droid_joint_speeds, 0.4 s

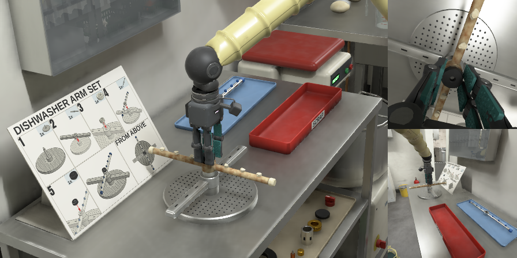R joints 139 1 55 93 -37 -66 62, 649 190 130, 1 0 -100, -4 100 0, 30. Torso joints 455. Camera -93 1357 906, 49 -74 -46, -85 -53 -6

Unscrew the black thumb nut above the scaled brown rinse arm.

[-0.30, 0.16, 0.37, -0.01, -0.43, -0.27, -1.81, 1.00, 0.002]
